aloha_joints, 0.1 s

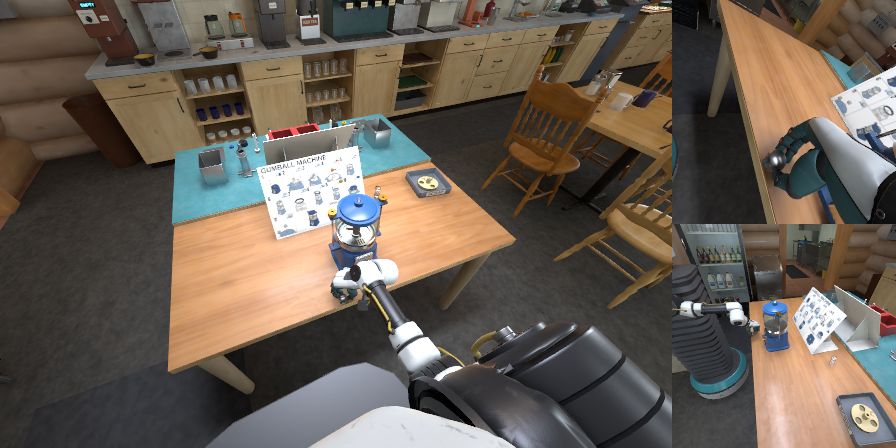R joints 2 10 83 39 -59 -52, 416 -228 25, 0 0 -100, 75 67 0, 19, tips 13 28 124, 24 66 126, 6 59 123, -9 40 59, -21 40 54. Torso joints 459. Base. Head -25 48. Camera 62 -37 839, 61 -28 -74, -42 -91 0
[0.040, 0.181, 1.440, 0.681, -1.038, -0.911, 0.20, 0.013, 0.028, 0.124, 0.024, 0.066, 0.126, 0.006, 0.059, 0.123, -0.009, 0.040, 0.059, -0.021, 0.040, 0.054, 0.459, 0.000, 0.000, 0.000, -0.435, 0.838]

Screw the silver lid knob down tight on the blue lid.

[0.023, 0.191, 1.524, 0.670, -1.088, -0.873, 0.04, 0.017, 0.043, 0.120, 0.022, 0.052, 0.122, 0.006, 0.058, 0.123, -0.010, 0.041, 0.057, -0.021, 0.041, 0.052, 0.459, 0.000, 0.000, 0.000, -0.432, 0.839]
